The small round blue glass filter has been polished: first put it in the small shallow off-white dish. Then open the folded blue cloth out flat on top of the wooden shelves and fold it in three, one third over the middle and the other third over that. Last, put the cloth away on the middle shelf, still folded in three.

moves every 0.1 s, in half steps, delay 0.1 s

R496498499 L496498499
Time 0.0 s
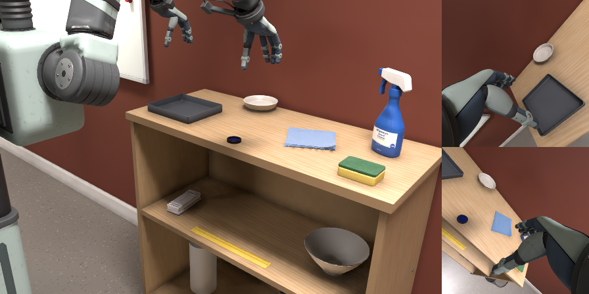C524 R523557503500600500566500576081t513490603i518589604m503590605r489590602e446488488 L469560593500600500435500424081t513510603i518411604m503411605r489410602e388492550

Rm500499500
Ri498500500m500484499r500491501
Ri496500500m500463488r500464495
Ri496500500m501454468r502447472
Rm502466464r502458456
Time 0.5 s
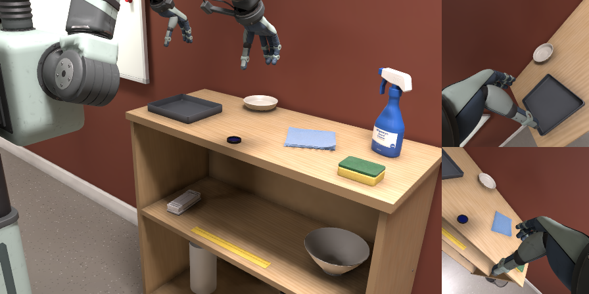C524 R523557503500600500566500576072t513490603i515589604m503560598r489563601e446488488 L469560593500600500435500424081t513510603i518411604m503411605r489410602e388492550

Rm501486474r502483465
Rm501496489r501497483
Rm500499494r500499494
Rr500500495
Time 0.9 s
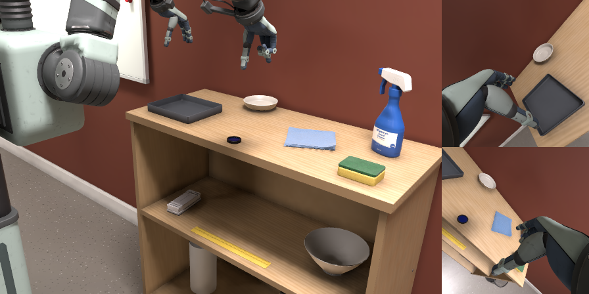C524 R523557503500600500566500576060t513489603i513588604m505537566r492533559e446488488 L469560593500600500435500424081t513510603i518411604m503411605r489410602e388492550

R498504499 L498504499
R498518499e503520503 L498518499e503520503
R497536501e503538503 L498536499e503538503
R497548501e501548503 L497550501e503548503
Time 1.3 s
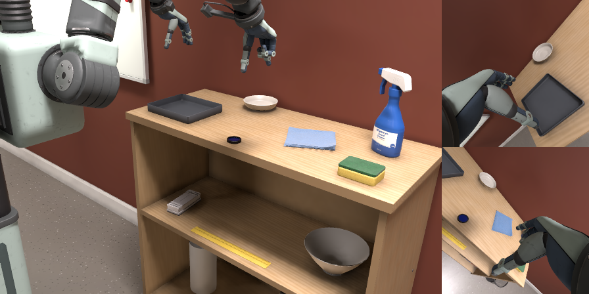C524 R523560502500600500566500576060t513489603i513588604m505536563r492534555e447489488 L469563593500600500435500424081t513510603i518411604m503411605r489410602e388493550

R497550501e503546503 L497550501e503548503
R496546499e504544501 L496546499e503546503
R496536499e500542500 L496536499e500542500
R496520499e497536497 L496522499e499536497
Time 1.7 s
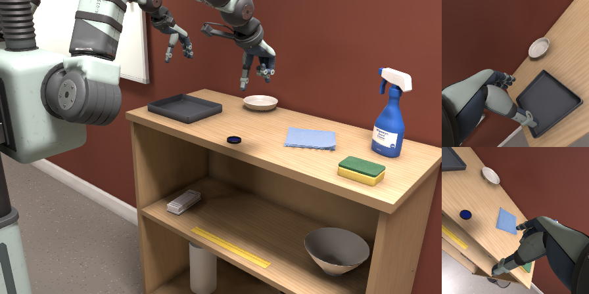C524 R523570503500600500565500576060t513489603i513588604m505536563r492534555e447499488 L469573594500600500435500424081t513510603i518411604m503411605r489410602e388503551

hold
hold
hold
hold
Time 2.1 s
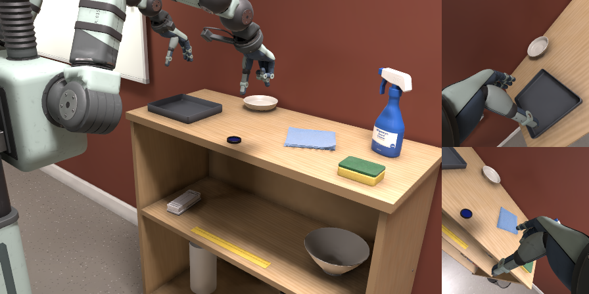C524 R523572503500600500566500576060t513489603i513588604m505536563r492534555e446503488 L469575593500600500435500424081t513510603i518411604m503411605r489410602e388507550

R498500499
R497502501501498498500t500501501i499500500
R494506506499496496500
R490514516497490490500t500503501i500499501
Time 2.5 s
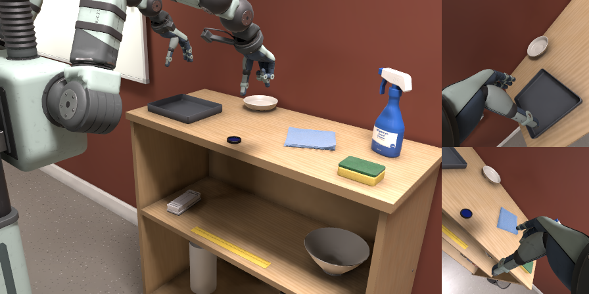C524 R523572503501600500565500576060t513490603i513587604m505536563r492534555e446503488 L469575593500600500435500424081t513510603i518411604m503411605r489410602e388507550

R489524526497484486500t500506502i500493502m500500499
R485532535495480483500t500501500i500499500
R481540542495476479500t500502501i500497501
R480544544494472476500t500508502i500491502m500500499r500500499
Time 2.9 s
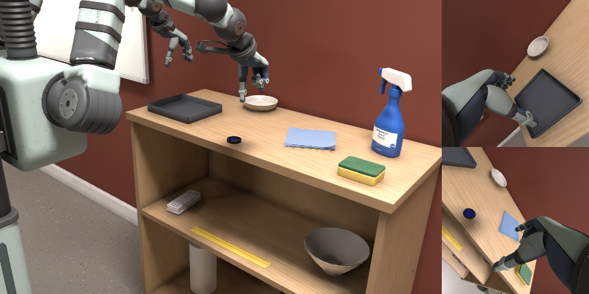C524 R521578509511599498555496583054t513494604i513584605m505536562r492534555e445505492 L469575593500600500435500424081t513510603i518411604m503411605r489410602e388507550

R479546546494472476500t500502500i500499500m501500500r500500501e492508516
R482544544494472476500t500501500i500501500r500500501e496500501
R480544544494472475500t500511501i500490501m500500499r500500499e501498498
R480544544494472475500t500499499i500500499m500500501r500500499e506504506
